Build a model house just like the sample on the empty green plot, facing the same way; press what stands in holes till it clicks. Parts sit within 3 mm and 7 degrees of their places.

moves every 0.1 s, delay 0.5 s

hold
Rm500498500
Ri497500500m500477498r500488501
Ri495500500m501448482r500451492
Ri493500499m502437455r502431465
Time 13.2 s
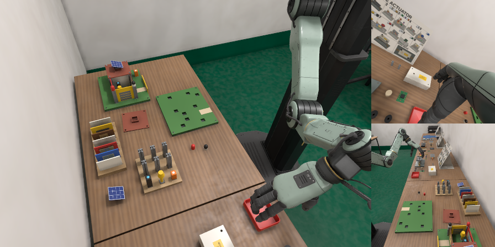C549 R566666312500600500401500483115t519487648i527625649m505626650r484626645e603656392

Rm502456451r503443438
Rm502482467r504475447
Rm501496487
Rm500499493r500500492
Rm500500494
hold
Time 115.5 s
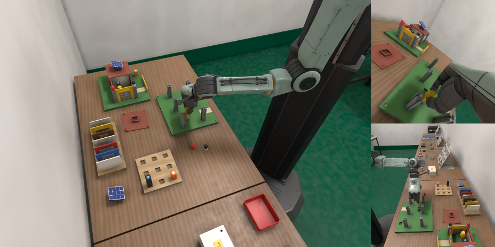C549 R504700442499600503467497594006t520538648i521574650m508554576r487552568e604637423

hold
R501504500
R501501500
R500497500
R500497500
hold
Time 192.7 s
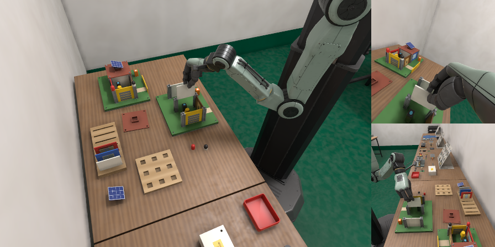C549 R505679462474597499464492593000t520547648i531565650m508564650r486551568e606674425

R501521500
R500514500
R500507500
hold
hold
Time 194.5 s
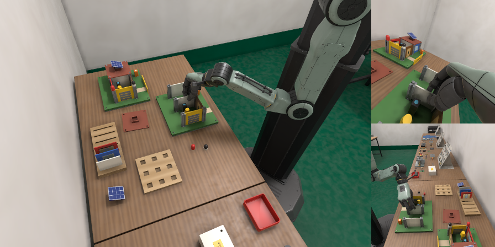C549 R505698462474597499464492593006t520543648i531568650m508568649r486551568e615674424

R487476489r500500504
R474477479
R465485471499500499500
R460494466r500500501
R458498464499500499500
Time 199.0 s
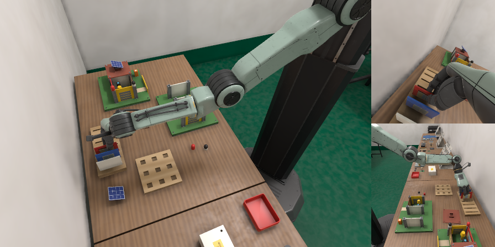C549 R425700393478597491465500594002t520545649i531565651m508566650r486548580e532632398

R500498500i498492497r500500496
R500491500
R501482501r500500497
R506477505t502514495r500501497
R512476509
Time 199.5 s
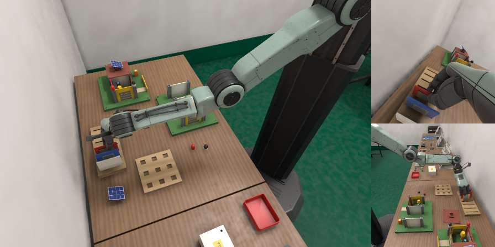C549 R425700393479597491465500594000t519547648i530565650m508565649r486548576e532632398

R516479512501497500500r500501497
R517485514501492499500
R518489516501488499500m500493497r500501498
R520491518502485499500
R522493518502483499500r500502498
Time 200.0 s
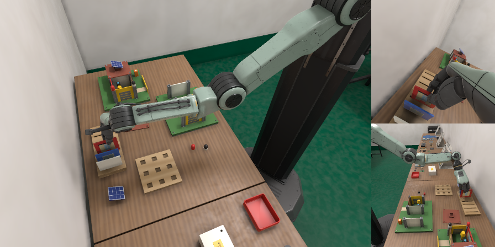C549 R428690396478597491464500593000t519547648i530565650m508565649r486549571e536637400

R523493519502483499500
R523494519501482499500
R522495519501482499500
R522495519501483499500
R523495518500483499500
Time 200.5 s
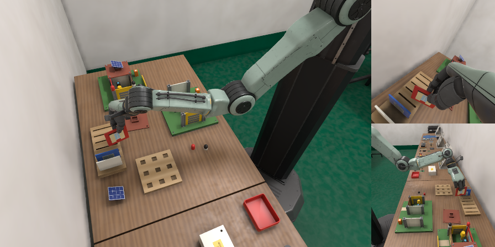C549 R439684405482598489441498580000t520547648i530565650m508565649r486551568e550652408

R523495518500482500500
R523495519500482500500
R522495519500483499500
R522495519500483499500
R522495519499482500500
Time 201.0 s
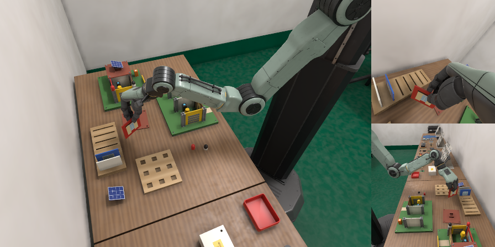C549 R451681414487598486419498559000t520547648i530565650m508565649r486552567e563662418

R523495519499482500500
R523494519499482500500
R523495519499482500500
R522495519499483500500
R522495519498483500500
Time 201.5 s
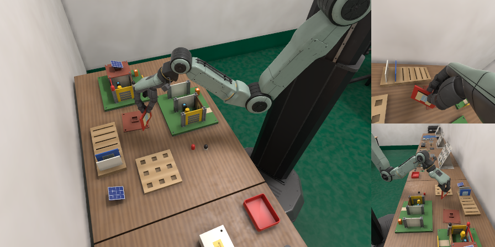C549 R464679424492598483404497528000t520547648i530565650m508565649r486552567e573667426

R523496519498482500500
R523496519498482500500
R523496520498483500500
R523497520498486500500
R523499519498490499500
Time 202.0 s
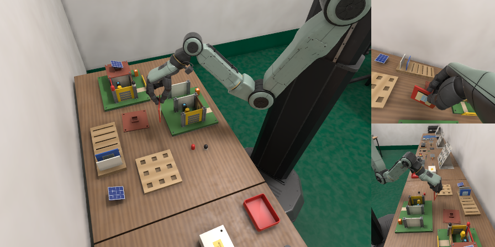C549 R477676434497598480400496494000t520547648i530565650m508565649r486552567e578668433

R518503515499495499500
R511506509
R505505504
R501502501
hold
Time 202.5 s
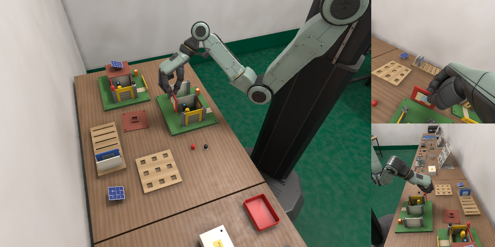C549 R490674445501597477406493467000t520547648i530565650m508565649r486552567e580668440

hold
hold
R500501501500501498500
R500503501500503497500
R500504501
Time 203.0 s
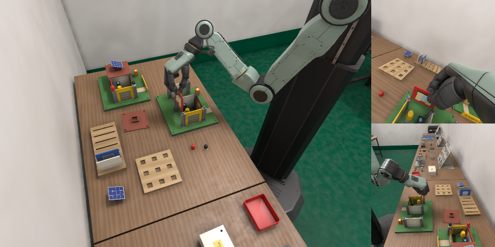C549 R493676447502597476406494466000t520547648i530565650m508565649r486552567e582669440

R501504500
R501505500
R500506500
R500504500
hold
hold
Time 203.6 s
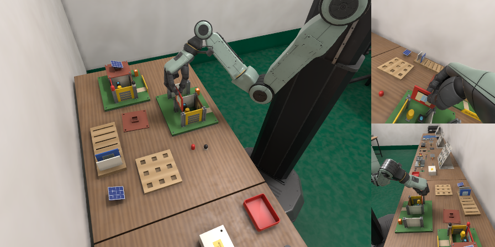C549 R493677447504597476405496468000t520547648i530565650m508565649r486552567e582669440

R500506500
R500514500
R500522499
R500527499
R500528500
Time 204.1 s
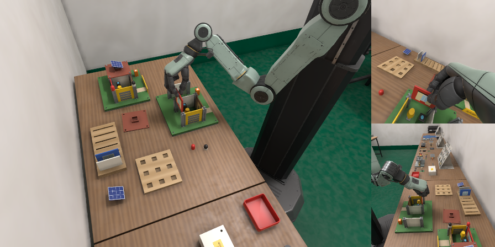C549 R493679447504597476405496468000t520547648i530565650m508565649r486552567e583669440

R501527500
R501521500
R500513501
R500506500
R500502500
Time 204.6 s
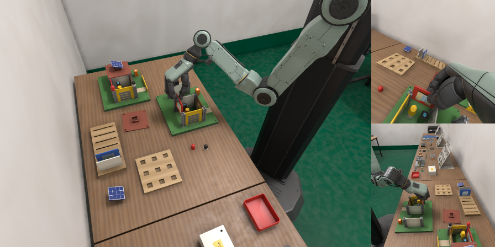C549 R493689447505597476405497468000t520547648i530565650m508565649r486552567e587671437

R500502500501500500500
hold
hold
Rt501510497i499494498m499494497
Rt500503499i500498499m500498499
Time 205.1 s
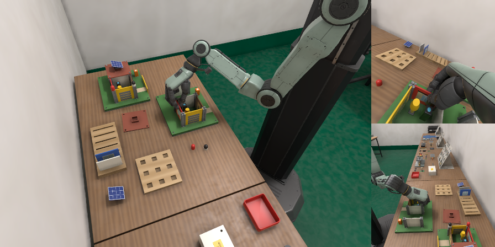C549 R493697447504597476405496468000t520547648i530565650m508565649r486552567e589671436

Rt500499500i500501500m500501500
hold
Ri500501500m500501500
Rt500499500i500501500m500501500
Rt500497500i500503500m500503500
Rt500496500i499503500m500504500
Ri500504500r500499502
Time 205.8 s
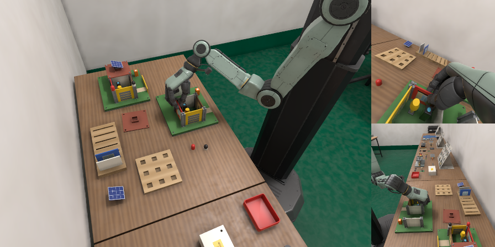C549 R493698447504597477405496468002t520545648i531566650m508566650r486552567e589671436

Rt500499500r500497507
R501498500r500497508
R501491500r500498508
R499483499r500500505
R491477492t500499500r500500504
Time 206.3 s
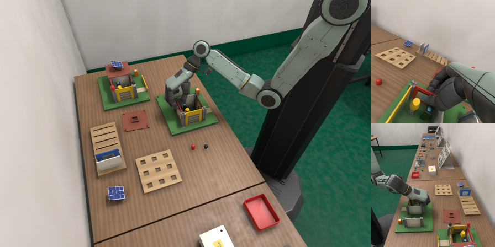C549 R493698447504597477405497468009t520542648i530569650m508570650r486552567e589671436

R484477484500501500500
R479484480501507499500
R478492479501513499500
R479496478502517500500
R479498478502518500500
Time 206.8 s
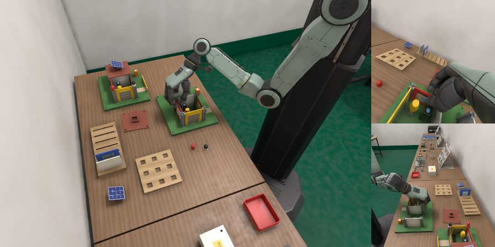C549 R493693447504597477405496468011t520541648i531571650m508571650r486548578e587671437

R479500478502517500500
R478501478502517500500
R478502479501518500500
R479502479501518500500
R479502478501517501500
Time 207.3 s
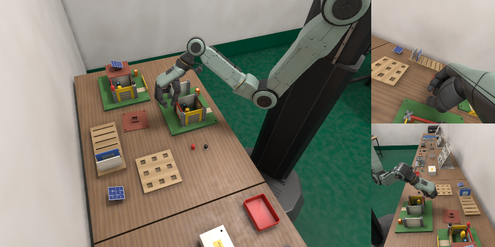C549 R481687436501598479401499488012t520541648i531571650m508571650r487548580e583670432

R479502478501517501500
R479502478501517500500
R478501478501517500500
R478502478501518501500
R479502478501518501500
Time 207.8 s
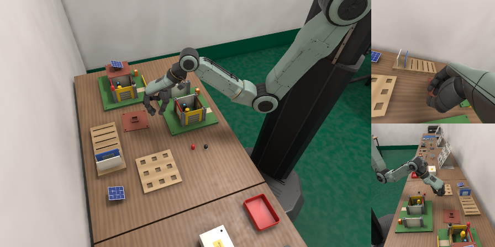C549 R467687423495598482403500524012t520541648i531571650m508571650r487548580e578669426

R479501478500517501500
R479501478500517501500
R479502479500517501500
R479502479499517501500
R479501478499517501500
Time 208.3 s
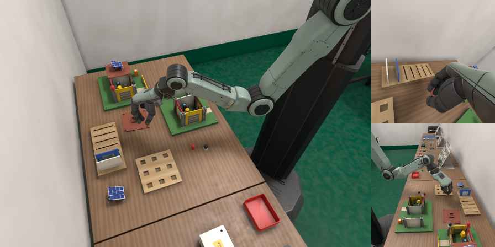C549 R455689411489598486417499555012t520541648i531571650m508571650r487548580e568665418

R479501478499517501500
R479502479499517501500
R479503479499516501500
R480503479499512501500
R481503481499509501500
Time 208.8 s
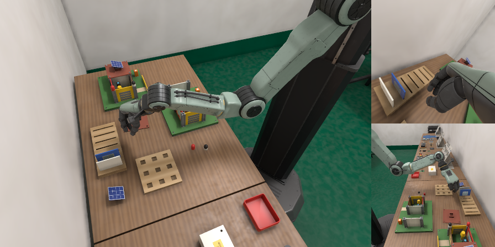C549 R443690399484598489439499580012t520540648i531571650m508571650r487548580e554655407

R484505484499506501500
R489507489
R494507494
R498503497
hold
